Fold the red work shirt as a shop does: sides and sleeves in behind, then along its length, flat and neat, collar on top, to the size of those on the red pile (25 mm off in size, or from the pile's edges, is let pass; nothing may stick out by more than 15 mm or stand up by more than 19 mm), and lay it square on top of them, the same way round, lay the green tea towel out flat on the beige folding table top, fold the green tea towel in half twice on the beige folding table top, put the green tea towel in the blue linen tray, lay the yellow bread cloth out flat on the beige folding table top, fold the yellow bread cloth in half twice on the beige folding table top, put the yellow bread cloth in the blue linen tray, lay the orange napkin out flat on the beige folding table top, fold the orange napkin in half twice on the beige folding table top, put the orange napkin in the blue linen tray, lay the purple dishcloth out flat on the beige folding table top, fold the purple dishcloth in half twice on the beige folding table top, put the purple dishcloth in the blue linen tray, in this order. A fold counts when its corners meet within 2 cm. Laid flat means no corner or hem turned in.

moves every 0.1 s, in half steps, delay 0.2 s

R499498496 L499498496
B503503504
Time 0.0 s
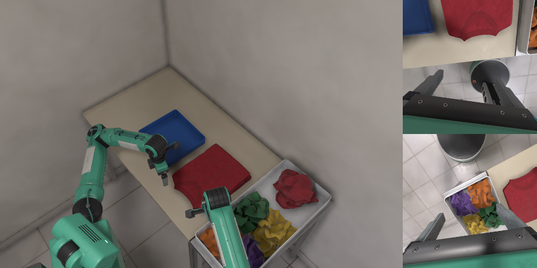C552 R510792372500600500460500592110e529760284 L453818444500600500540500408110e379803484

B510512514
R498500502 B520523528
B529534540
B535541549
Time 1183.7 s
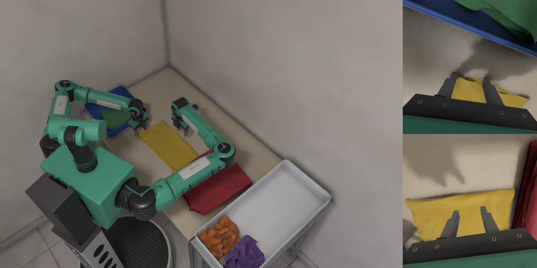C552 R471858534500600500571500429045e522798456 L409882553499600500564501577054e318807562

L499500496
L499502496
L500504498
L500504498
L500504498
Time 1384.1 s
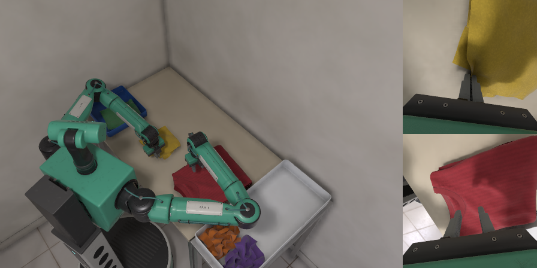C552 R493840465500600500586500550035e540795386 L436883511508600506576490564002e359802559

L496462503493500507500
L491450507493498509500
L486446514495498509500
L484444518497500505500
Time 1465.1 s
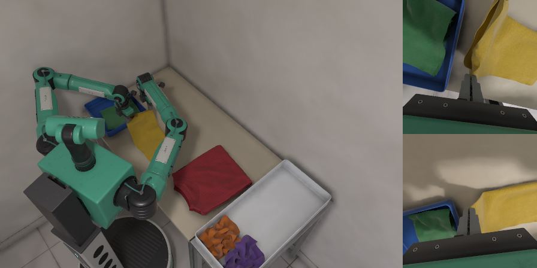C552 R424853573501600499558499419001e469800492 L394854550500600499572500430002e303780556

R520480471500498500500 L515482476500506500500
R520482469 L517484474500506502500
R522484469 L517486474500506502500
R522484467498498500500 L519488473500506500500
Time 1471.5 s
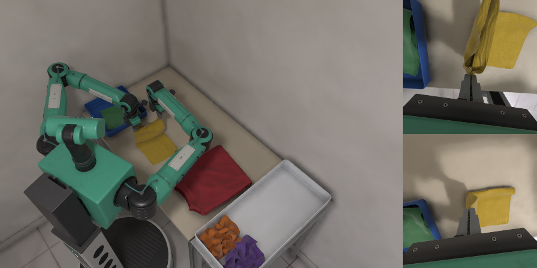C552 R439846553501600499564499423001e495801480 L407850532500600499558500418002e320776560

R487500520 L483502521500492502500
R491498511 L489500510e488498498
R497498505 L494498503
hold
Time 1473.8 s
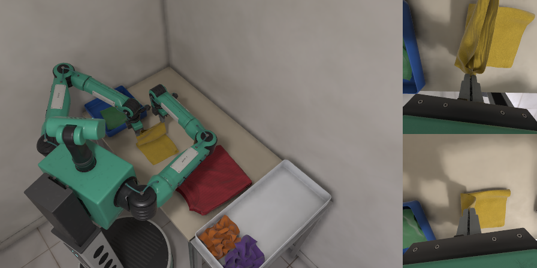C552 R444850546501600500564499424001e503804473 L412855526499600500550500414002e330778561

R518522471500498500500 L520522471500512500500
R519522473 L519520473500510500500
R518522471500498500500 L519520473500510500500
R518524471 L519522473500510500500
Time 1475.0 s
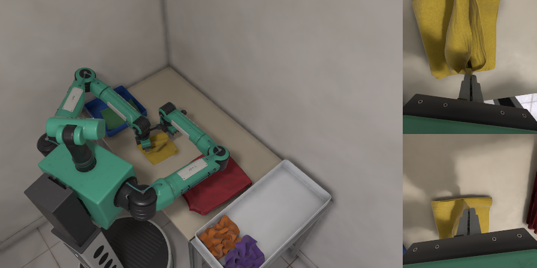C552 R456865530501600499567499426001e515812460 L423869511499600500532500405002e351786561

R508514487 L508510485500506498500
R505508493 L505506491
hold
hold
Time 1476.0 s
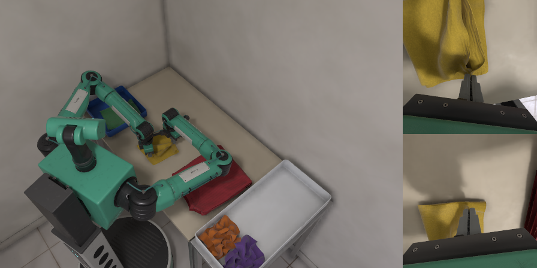C552 R459871527500600499568499426001e518815456 L427874507500600500526500403002e357789560

R498498498
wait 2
R499500496 L500500498500502500500
R501504496 L501504496
R503510494 L503508492500502500500
R503514492 L507510489500504500500
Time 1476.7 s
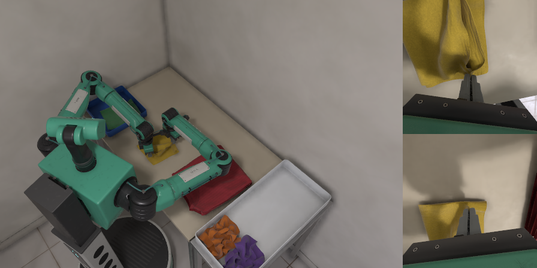C552 R458871527500600499568499426001e518815456 L427874507500600500525500403002e357789560

R503516492 L509512489500506500500
R505516491 L508514487
R505516489 L508514487500504500500
R503514490 L508512487
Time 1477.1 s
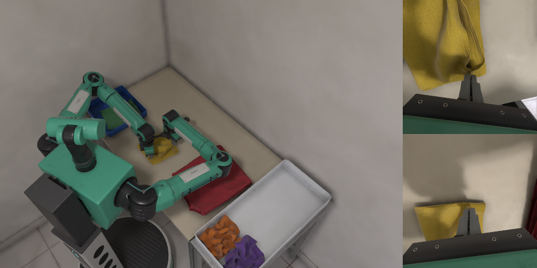C552 R459874526500600499568499426001e519816454 L428877505499600500523500403002e360791559

R501510492 L507508491
R501504496 L503504494500502500500
R500500498
hold
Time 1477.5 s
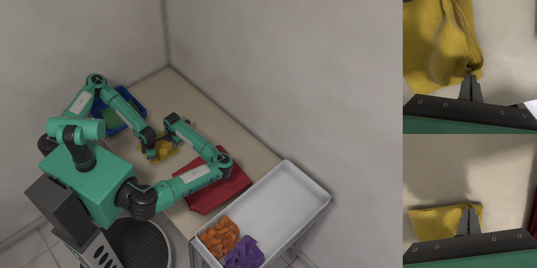C552 R460877524500600499568499426001e519818453 L430879503499600500521500402002e363793558

L498500498
hold
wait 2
R500498498500498500515 L500498498502500500515
R500498498500498500514 L500498500502500500514
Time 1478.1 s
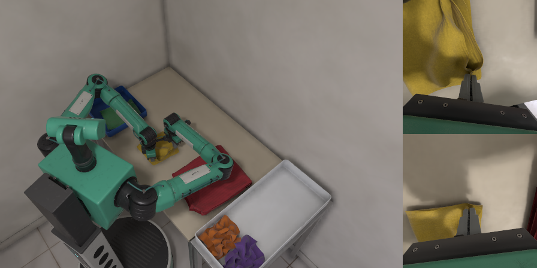C552 R460877524500600499568499426001e519818453 L430879503499600499521500402002e363793558

R500498498500500500500
hold
hold
hold
hold
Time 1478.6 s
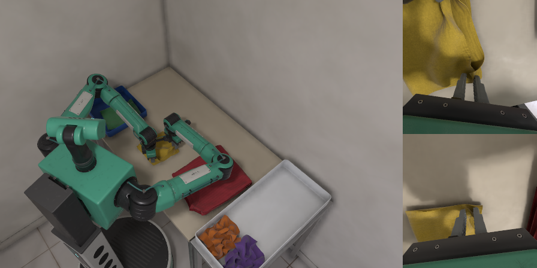C552 R460877524500600499568499427015e519818453 L430879503499600500521500402016e363793558

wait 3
R500498498 L499498494
R501498496 L499498492
R503494492 L500496488
R505490489500500500505 L502494486500500500504
R507482491 L502488486
R505478493500500500497 L500482488
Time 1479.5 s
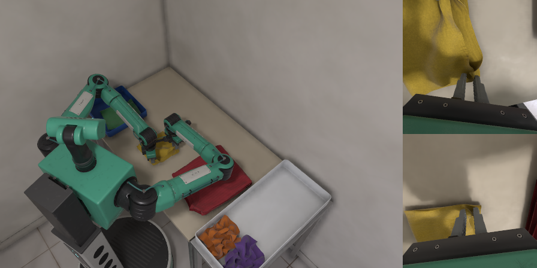C552 R461876523500600499568499427021e520817452 L431879501499600500521500402020e365793558

R503476494 L500476488
R501476494 L499474490
R501476496 L499472492
R502474498500500500503 L499472496
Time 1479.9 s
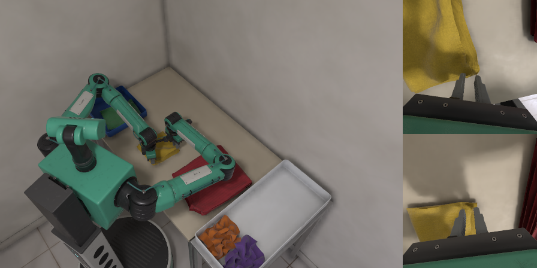C552 R462872522500600499568499427018e521816451 L431875499499600500521500402020e366791557

R500474498 L500472498
R500474500 L498474498500500500505
R500476500 L498476498
R500480500 L500478498
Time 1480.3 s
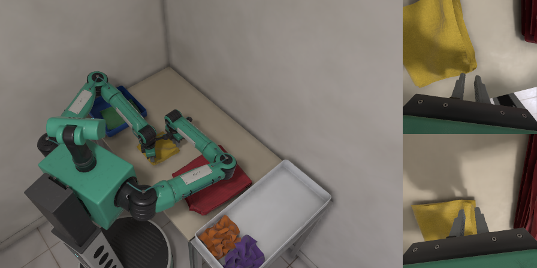C552 R463867521500600499568499427021e522813451 L431870499499600500521500402020e365788557

R498486498 L500484498500500500497
R498490498 L500490498
hold
hold
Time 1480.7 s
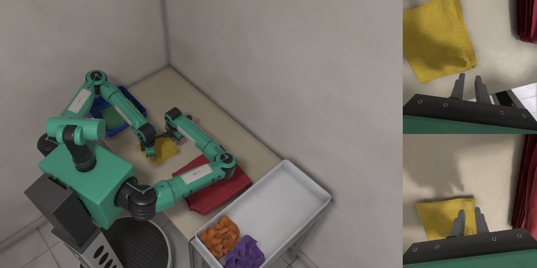C552 R463864522500600499568499427021e522812451 L431866498499600500521500402022e365786557

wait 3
R500498498
R503498495 L500498498 B500500502
R505498493500502498500 L503498495500502500500 B500500504
R507498491 L507498493 B500500506
R511498490500504500500 L509500493500504500500 B500500508
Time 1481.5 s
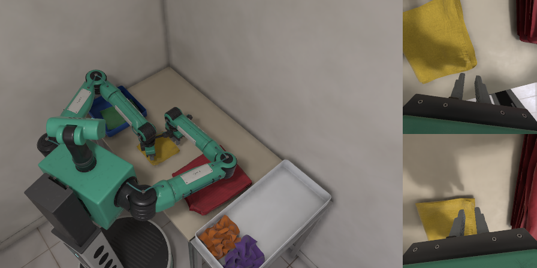C552 R463864522501600499568499427021e523811451 L431866498499600500521500402022e365786557

R516498486500506500500 L511500490500504498500 B500500511
R518498483500506500500 L513498488500506498500 B500500513
R520498481500506500500 L515498488500506500500 B500500514
R521498479500506500500 L518498487500506500500 B500500516
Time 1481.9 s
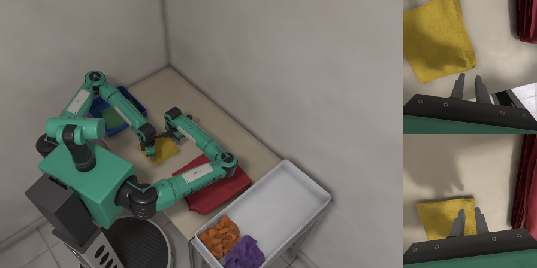C552 R463864522501600499568499426021e523811452 L431866498500600500521500402022e364786556

R525498478500506500500 L520498485500506500500e527496490 B500500517
R527498476500508500500 L520498485500508500500 B500500519
R529498474500508500500 L522498483500508500500 B500500520
R529500474500508500500 L522498481500508500500 B500500522
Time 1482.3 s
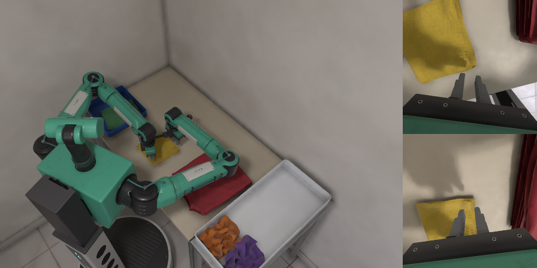C552 R463864522500600499568499426021e525811453 L432866498499600500521500402022e362786554

R530498472500508500500 L524498481500510500500 B500500523
R532498469500510500500 L526498482500510498500 B500500523
R534498469500510500500 L528500480500510498500 B500500524
R534500469500510500500 L528498480500510500500 B500500524
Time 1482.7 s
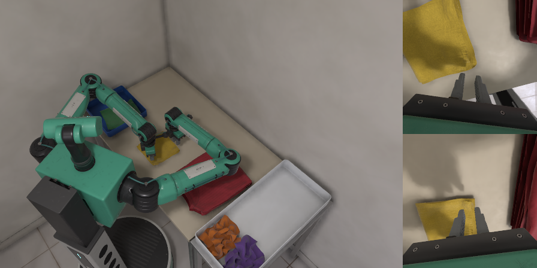C552 R463864522500600499568499427021e527811455 L431866498499600500520500402022e360786551

R534498469500510498500 L526498480500510500500 B500500525
R534498469500510498500 L526498480502510500500 B500500525
R534498469500510500500 L526500480502510500500 B500500525
R534498469500510500500 L526498480500510500500 B500500525
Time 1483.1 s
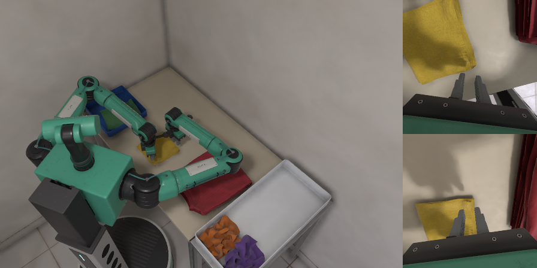C552 R463864521501600499568499426021e529811457 L432866498499600500520500402022e357787547

R532498471500510500500 L526498480500510498500 B500500524
R530498472500508500500e519490463 L524498481500508498500 B500500524
R530498472500508500500 L524498483500508500500 B500501523
R530498472500508500500 L522498483500508500500 B500501521
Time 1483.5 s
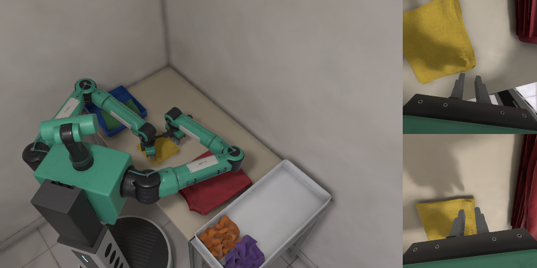C552 R463864522500600500568499426021e531810459 L432866498500600500520500402022e354787544

R529498474498508500500 L522500483500508500500 B500500520
R525498476498508498500 L520498483500508500500 B500500519
R523498479500508498500 L520498485500508500500 B500500518
R519498479500506500500 L516498488500506498500 B500500516
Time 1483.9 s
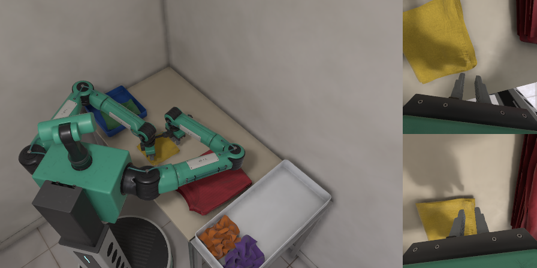C552 R463864522500600499568499427021e532808461 L431866498499600500521500402022e352788539

R518496481500506500500 L513498488500506498500 B500500514
R516498484 L511498488 B500500512
R513498488500504500500 L509498491500504500500 B500500510
R511498490500504500500 L507500493 B500500509
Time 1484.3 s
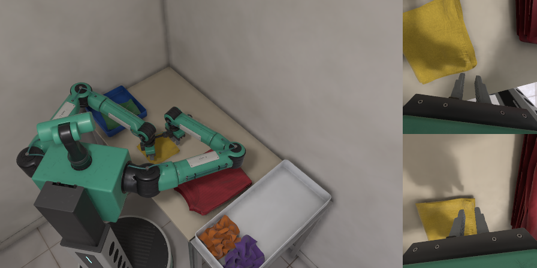C552 R463864522501600499568499427021e533807462 L431866498500600500521500402022e350789537

R509498491 L505500495500502500500 B500500506
R503498494 L501498496 B500500504
hold
hold
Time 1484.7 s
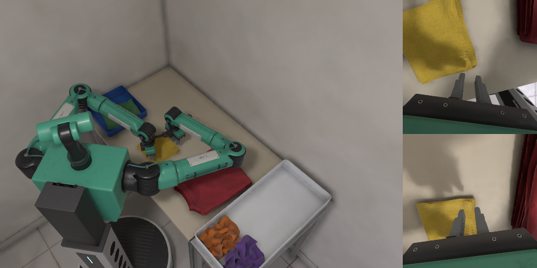C552 R463864522501600499568499427021e533807463 L431866499499600499521500402022e349789536

hold
R500498498500496500504 L496498501500496500500
R500496498500492500500 L494496503500492500504
R502494498500486500500 L491494509500484500500
R502492500500478500500 L488494514500476500500
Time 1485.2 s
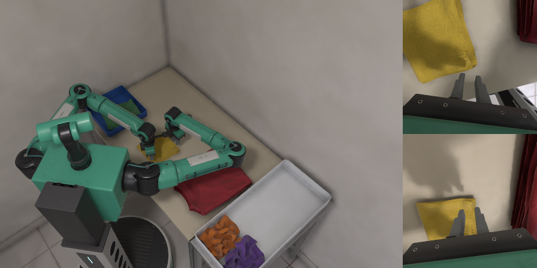C552 R463864522500600499570499428025e533807463 L431866499499600499523500403022e349789536

R504492499500472500500 L486494518500468500500
R506490499502468500500 L485492520502464500500
R506490497502466500500 L485492520502464500500
R506490497500466500500 L485490520500464500500
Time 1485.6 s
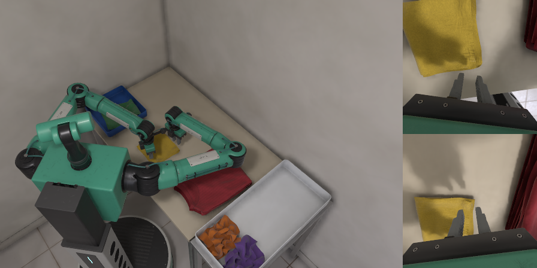C552 R464863522500600499579499439025e534807462 L429865502499600499538499407026e346788537

R506492497500466500500 L485492520500462500500
R506492499500466500505 L483492523500462500500
R506490499500466500500 L483492521500464500500
R506490499500466500500 L485490520502464500505
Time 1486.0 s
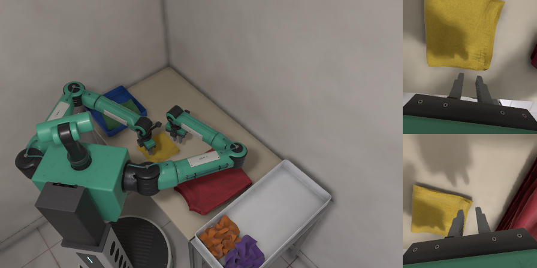C552 R466861522500600500593499463025e535805460 L426863507499600500564500423026e340787538

R508490497500466500500 L485492520502462500500
R508490497500468500500 L485492520500462500497
R506490499500468500500 L485492520500464498500
R504490499500466500500 L485492520500464498500
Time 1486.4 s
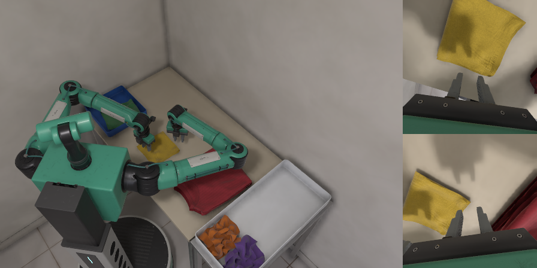C552 R467860522500600500599500484030e535805459 L423862511500600500580500440031e337786539

R506490499500466500500 L483492521500464500500
R506490499500466502500e503492494 L485492520500462500500
R506492497502466502500 L487492520502462500500
R504494497502466500504 L487494520502464500503
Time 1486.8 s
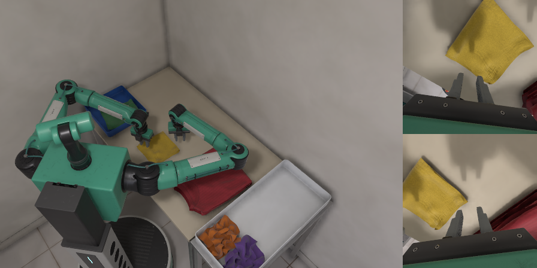C552 R469858522500600499600500509030e536804458 L420861516500600500593500464028e333785539

R504494497500468500500 L487494522500464500500
R502494500500468500500 L487496522500462500500
R502496500500468500500 L489496522500462500500
R502496498500468500500 L491496521500464500500
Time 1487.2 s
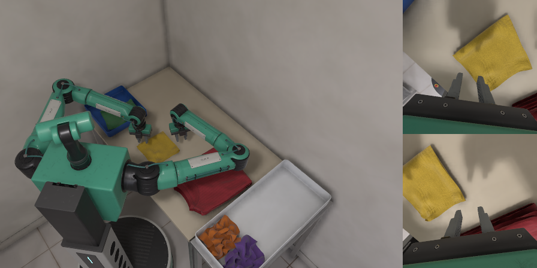C552 R470857522499600500595500533034e536803456 L418860520500600500600500490031e329784540

R502496498500468500500 L491496521500464500500
R500496498500468500500 L489498522500464500503e490494499
R500496498500468500500e500494502 L489498524500462500500
R502496498500468498504 L489498524500462500500
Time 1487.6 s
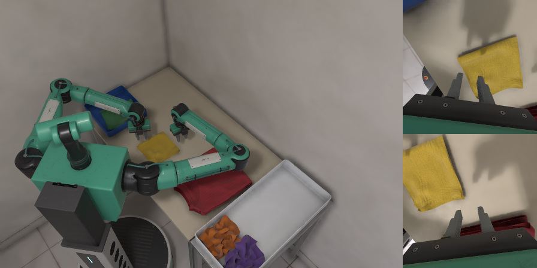C552 R471857522499600500583501556034e537803456 L416859526500600500598500521032e326783540

R502496498500468498500 L491496521502464500500
R502500498500468500500 L491498521502464500500
R502498498500468500500 L491496523500464500500
R502496498500466500500 L491496523500462500503
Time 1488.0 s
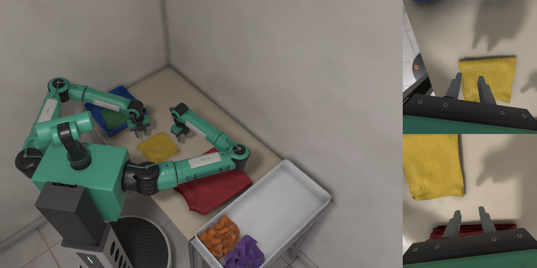C552 R472856522500600499567500574038e537802455 L414859531500600500589500546034e324782540

R500496498500466500500 L489496522500462500500
R502496498500468500500 L489498522500464500504
R502496498500468500500 L491498521500464500500
R502496498500468500504 L491498521502464500500
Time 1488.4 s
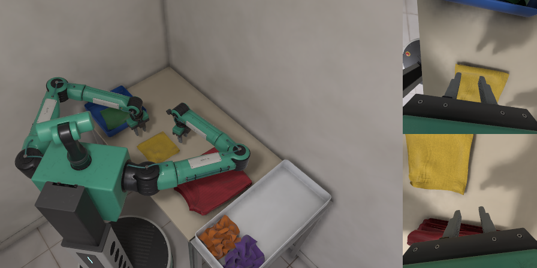C552 R472856522500600499547501588038e537802455 L413859536499600500573501569038e322782540

R502496498500468500500 L491496521502462500500
R500496498502470500500 L491496521500464500500
R500498498502472500500 L491498519500466500505
R500498498500476500500 L490498515500472500500
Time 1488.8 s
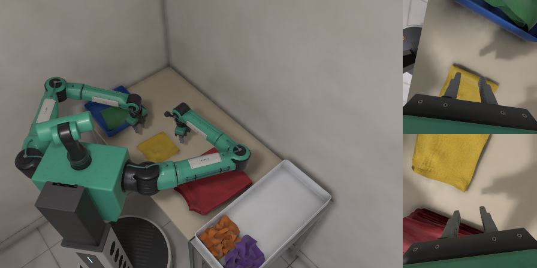C552 R473856522500600499528501596042e537802454 L411859540499600500555500584038e321782540

R500498498500482500500 L493498511500480500497
R500496498500490500500 L495498507500488498500
R500498498500496500503
R498498498500498500500 L498498498502498500500
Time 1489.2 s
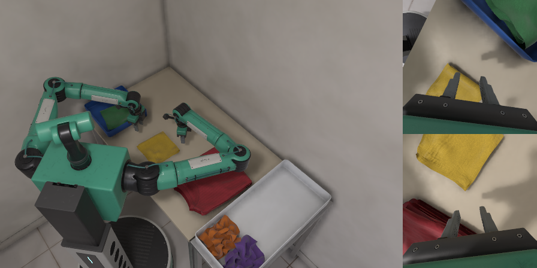C552 R473856522500600500511500599042e537802454 L410858544499600500536501593040e320782540

R498498498500500500495
hold
L498498498
hold
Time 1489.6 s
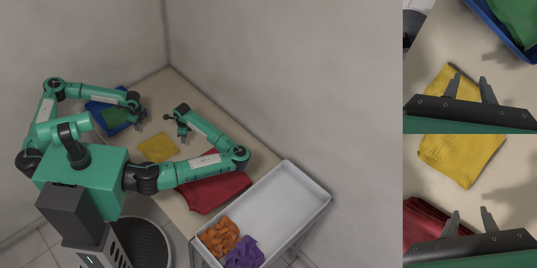C552 R474856522500600500509500600045e537802454 L410858545500600500534500594040e319782540

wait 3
R496498499 L496498499
R494498499
L496498499
hold
